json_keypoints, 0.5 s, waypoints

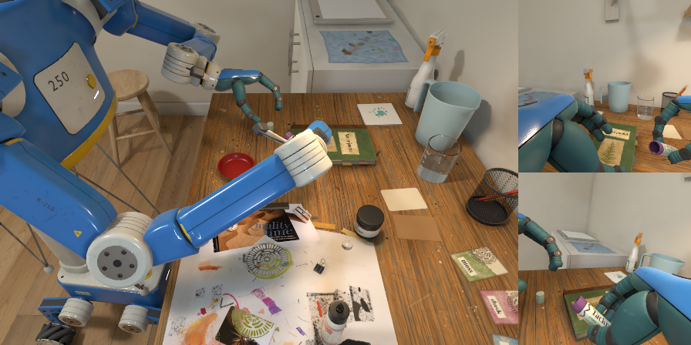R 593 14 112, -31 49 -82, 64 74 20, 14, tips 16 32 124, 22 61 125, 5 62 124. L 513 93 148, 59 -40 -70, -71 -67 -22, 45, tips 15 -16 124, 24 -77 125, 7 -76 125. Base. Camera 582 -557 598, -10 70 -70, 99 12 -2
{"right": {"points": [630.1, -44.1, 210.1, 582.3, 1.6, 108.6, 604.2, 26.7, 115.3], "thumb": [16.1, 32.2, 123.8], "index": [21.7, 60.8, 125.0], "middle": [4.7, 61.8, 124.1]}, "left": {"points": [441.6, 140.5, 232.3, 489.8, 71.1, 141.1, 536.1, 114.7, 155.7], "thumb": [15.4, -16.5, 124.1], "index": [23.9, -77.0, 125.2], "middle": [6.7, -76.5, 124.9]}, "base": [0.0, 0.0, 0.000]}

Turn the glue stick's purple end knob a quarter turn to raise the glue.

{"right": {"points": [629.9, -44.2, 210.2, 586.6, 6.6, 110.0, 599.5, 21.5, 114.0], "thumb": [18.4, 47.4, 118.7], "index": [20.8, 49.7, 121.1], "middle": [4.0, 56.7, 122.5]}, "left": {"points": [446.2, 110.2, 213.9, 511.2, 31.3, 143.0, 553.3, 79.1, 158.7], "thumb": [14.9, -15.7, 124.1], "index": [23.9, -77.1, 125.1], "middle": [6.4, -77.2, 124.8]}, "base": [0.1, 0.0, 0.000]}
